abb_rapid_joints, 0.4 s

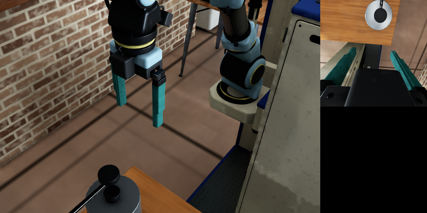R joints 8 22 20 62 -7 98 9, 688 -95 409, 0 0 -100, 0 -100 0, 80. Torso joints 705. Camera 1012 223 820, -58 -47 -67, -63 77 0
MoveAbsJ [8.5,21.6,19.6,61.7,-7.2,97.7,9.0], vmax, fine, tool0;
g_MoveTo 80.0;
Set_torso [705.0];

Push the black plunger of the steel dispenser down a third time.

MoveAbsJ [9.4,16.1,20.0,67.9,-5.5,97.0,9.3], vmax, fine, tool0;
